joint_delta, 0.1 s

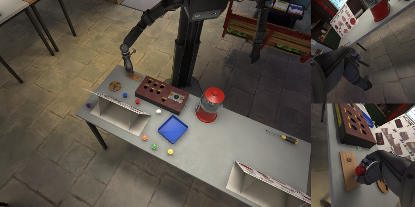R joints -40 25 44 70 95 -51 -87, 130 -558 856, 2 0 -100, 100 10 2, 28, tips 13 18 105, 20 59 105, 6 58 105, -8 33 50, -18 33 45. L joints -50 65 7 114 48 -22 5, 306 374 953, 0 0 -100, -94 35 0, 33, tips 13 -8 92, 13 -70 93, 5 -37 62, -8 -34 55, -18 -33 50. Torso joints 940. Base. Camera 1244 -587 2090, -53 11 -84, 21 98 0

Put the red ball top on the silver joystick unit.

R461489474643434540642485t501512498i499493499m500494499r500501498l500500499 L500501499499501501500501t500500500i500501500m500500500r500500500l500500500 B500500500
